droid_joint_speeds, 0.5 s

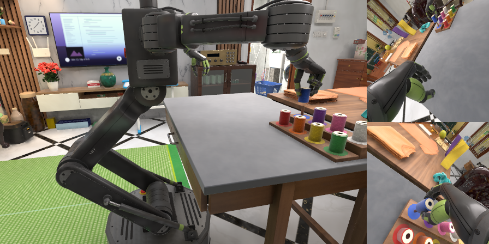R joints 90 42 -93 99 55 -67 63, 575 -168 870, 2 0 -100, 100 2 2, 29, tips 15 25 124, 24 70 125, 6 68 125, -10 42 56, -22 41 51. L joints 90 112 -90 131 108 -51 -29, 305 356 894, 7 -6 -100, -76 65 -9, 30, tips 15 -25 124, 21 -69 126, 4 -69 125, -12 -69 122, -28 -72 109. Torso joints 319. Base. Camera -14 -855 1041, 16 93 -33, 98 -18 -2

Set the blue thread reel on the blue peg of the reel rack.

[-0.01, 0.01, 0.00, 0.00, -0.01, 0.01, 0.01, 0.86, -0.004, -0.003, 0.001, 0.000, 0.000, 0.000, 0.002, 0.000, 0.000, 0.000, 0.000, 0.000, 0.000, 0.000, 0.000, 0.00, 0.00, 0.00, 0.00, 0.00, 0.00, 0.00, 0.69, 0.000, 0.000, 0.000, 0.000, 0.000, 0.000, 0.000, 0.000, 0.000, 0.000, 0.000, 0.000, 0.000, 0.000, 0.000, 0.000, 0.000, 0.000, 0.000]
